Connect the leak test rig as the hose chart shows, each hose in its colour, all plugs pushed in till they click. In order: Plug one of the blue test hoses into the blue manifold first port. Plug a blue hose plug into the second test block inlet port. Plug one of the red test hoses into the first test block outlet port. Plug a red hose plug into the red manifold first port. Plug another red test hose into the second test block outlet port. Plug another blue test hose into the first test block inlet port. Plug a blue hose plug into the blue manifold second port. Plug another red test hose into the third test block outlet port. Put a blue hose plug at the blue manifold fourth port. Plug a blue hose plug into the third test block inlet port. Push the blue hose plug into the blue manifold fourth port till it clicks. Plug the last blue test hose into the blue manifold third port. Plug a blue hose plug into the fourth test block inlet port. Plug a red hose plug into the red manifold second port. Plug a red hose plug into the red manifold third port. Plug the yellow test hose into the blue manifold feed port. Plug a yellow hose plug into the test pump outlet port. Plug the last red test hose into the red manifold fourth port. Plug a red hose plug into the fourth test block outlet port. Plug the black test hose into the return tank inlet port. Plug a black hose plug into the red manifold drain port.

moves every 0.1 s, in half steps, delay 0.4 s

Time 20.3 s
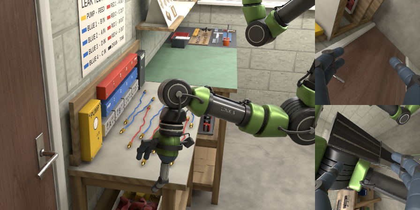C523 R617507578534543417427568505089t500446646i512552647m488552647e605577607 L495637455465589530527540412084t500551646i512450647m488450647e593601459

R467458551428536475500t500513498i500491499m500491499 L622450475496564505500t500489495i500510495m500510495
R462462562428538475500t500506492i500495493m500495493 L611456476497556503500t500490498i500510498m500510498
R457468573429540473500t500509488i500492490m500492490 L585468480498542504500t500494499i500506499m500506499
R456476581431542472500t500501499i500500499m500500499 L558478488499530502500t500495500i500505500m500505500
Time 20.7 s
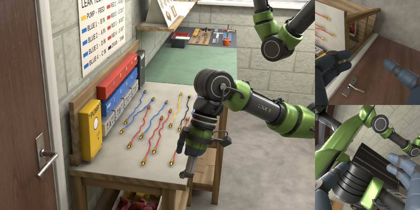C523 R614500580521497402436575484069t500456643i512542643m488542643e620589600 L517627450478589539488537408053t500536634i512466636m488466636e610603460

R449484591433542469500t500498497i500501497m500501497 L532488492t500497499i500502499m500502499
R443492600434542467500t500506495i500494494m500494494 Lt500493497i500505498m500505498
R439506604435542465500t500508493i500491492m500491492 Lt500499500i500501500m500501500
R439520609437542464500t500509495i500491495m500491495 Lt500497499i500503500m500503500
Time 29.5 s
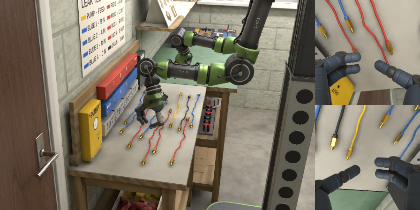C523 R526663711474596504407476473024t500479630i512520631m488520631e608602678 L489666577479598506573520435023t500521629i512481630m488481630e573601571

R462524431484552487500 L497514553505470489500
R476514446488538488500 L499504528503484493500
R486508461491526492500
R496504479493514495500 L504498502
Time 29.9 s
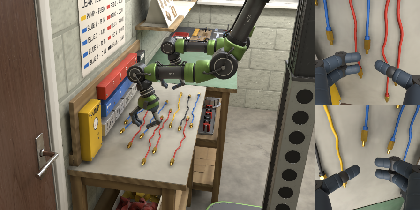C523 R516672698476597508404475511024t500479630i512520631m488520631e597601679 L485674594483598503593517466023t500521629i512481630m488481630e560597576

hold
hold
hold
R500498500
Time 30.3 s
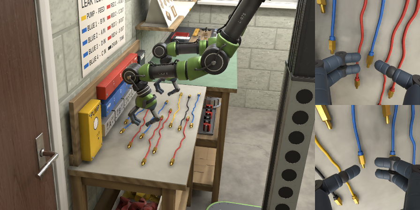C523 R511676688485599506408484537024t500479630i512520631m488520631e587598679 L484676601488599502597512479023t500521629i512481630m488481630e554595579

hold
hold
R509534500500488491500 L502528490499510493500
R515566500496480483500 L505556485497520488500
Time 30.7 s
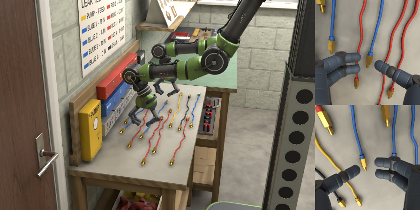C523 R511676687486599505409486539024t500479630i512520631m488520631e586598680 L485676601488599503597512479023t500521629i512481630m488481630e554594579

R513574501496482485500 L505564485497520488500
R506558502 L503552493
R504536502499496497500 L503532497
R506522501 L503520499
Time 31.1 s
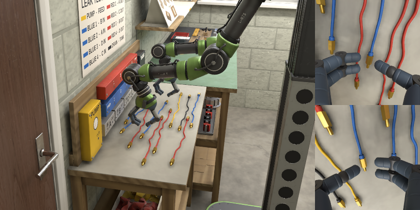C523 R511677687487599504408486538024t500479630i512520631m488520631e585597680 L485677600489599503597511478023t500521629i512481630m488481630e553594579

hold
R506512501 L503506499
Rt500497503 Lt500502501
Rt500495504
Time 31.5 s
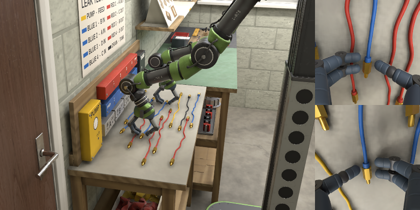C523 R512688687494600502405494531023t500480629i512520631m488520631e577594681 L485687599495600502595505470023t500521629i512481630m488481630e544589581

R502508501
Rt500500504i500496500m500496500 Lt500498502i500504500m500504500
Rt500502503i500495500m500495500 Li500505500m500505500
Ri500495500m500495500 Lt500497501
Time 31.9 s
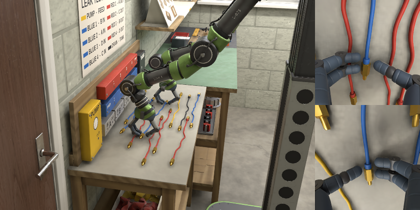C523 R513689687494600502405494530020t500482627i512520631m488520631e575593681 L485688598495600502595506470021t500519628i512481630m488481630e543588582

Rt500502502i500495500m500495500 Lt500497501i500505500m500505500
Rt500502502i500495500m500495500 Lt500497501i500505500m500505500
Rt500497502i500495500m500500499 Lt500497501i500505500m500505500
Rt500498502i500499500m500499500 Lt500502501i500505500m500499500
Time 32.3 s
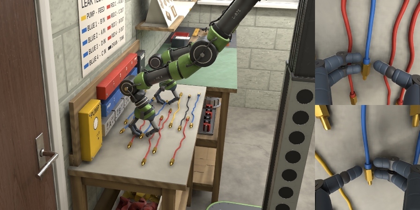C523 R513689687495600502405495530017t500483627i512517631m488518631e576593681 L485688598495600502595505470018t500518628i512483630m488483630e543588582

R502506501t500503499i500497498m500496498 L498502499t500498500i500501499m500502499
R502502501t500509496i500494496m500491496 L498498499t500493496i500504497m500506497
R502498501t500512493i500491494m500489494 L500492500t500488493i500508495m500510495
R502492501t500511494m500490495 L502486501t500487492i500509494m500510494
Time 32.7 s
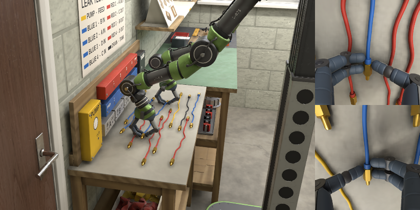C523 R513689687495600502405494530011t500485627i512513631m488514631e576593681 L485688598495600502595505470011t500515628i512488631m488487631e543588582

R503482499i500491495m500490495 L504478502t500491495i500508496m500508496
R503472497t500509496i500491495 L504472502m500508496
R502456490501500503500i500492496 L507458505t500492497i500508496
R499446487502502505500i500491495 L509448510t500492496i500509495m500509495
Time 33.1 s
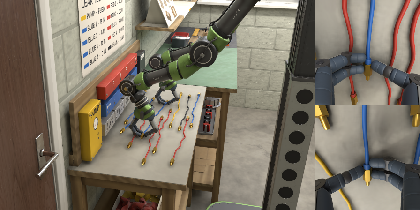C523 R513689687494600502405494530008t500486626i512512630m488513630e576594681 L485688598495600502595506470007t500513627i512489630m488489630e543589582

R501456487 L509458508
Lt500491495i500510494m500510494
hold
hold
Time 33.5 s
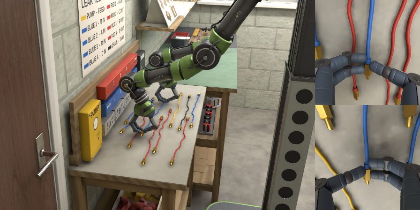C523 R513685687494600502405494530005t500489625i512511630m488511630e579595680 L485684599495600502595506470005t500511626i512490630m488489630e547591581

hold
hold
R506494496501496507500 L508494501501502507500
R511488494503492514500 L515490500504506515500
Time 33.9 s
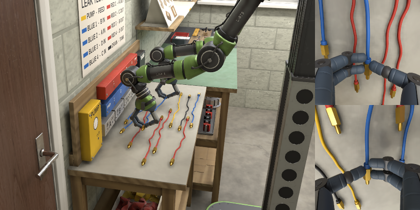C523 R513680685492600503405492531005t500489625i512511630m488511630e583597679 L486678600494600502595506470004t500511626i512490631m488489630e550593580

R522478490505482519500 L529480498508514521500
R532466488505472524500 L544470495509522526500
R541454485506462527500 L558458492509528526500
R547446483506456527500 L565452491509534526500
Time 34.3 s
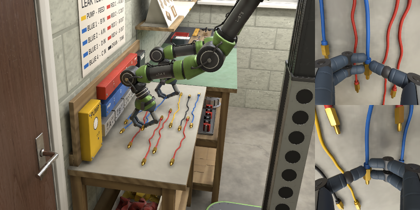C523 R513679685491600503405491531005t500489625i512511630m488511630e583597679 L486678600494600502595507469004t500511626i512490631m488489630e551593580

R547444481506450522500 L568446488507536523500
R546444481505448519500 L567444488506538520500
R545446482504448517500 L566442489505536518500
R545448482504450515500 L564444493505536513500
